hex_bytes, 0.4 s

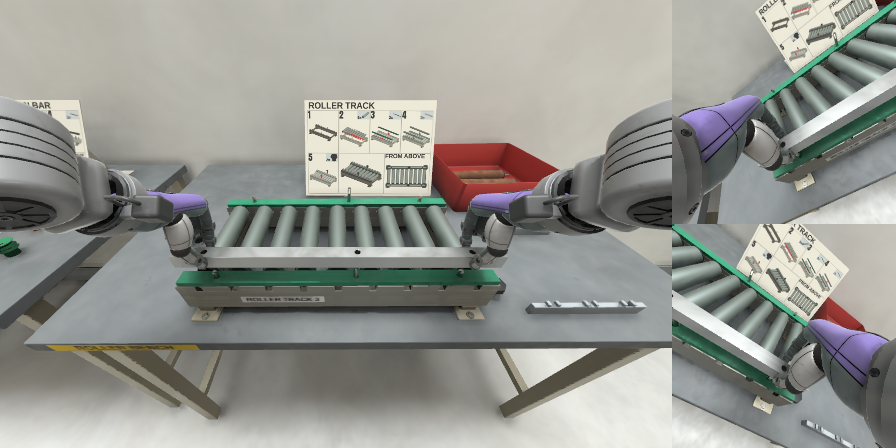R 215 259 245, 0 100 0, 0 0 100, 7, tips 16 32 124, 16 62 125, 7 45 63, -10 43 56. L -206 259 244, 1 100 0, 1 0 -100, 7, tips 16 -32 124, 15 -62 125, 7 -45 63, -10 -44 55. Base. Head 0 39. Camera 1206, 0 63 78, 100 0 0

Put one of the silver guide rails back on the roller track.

80C801853800800800FFF8008008008008008008008008008008008007FF80A853800800800FFF800800800800800800800800800800800800800800800800800
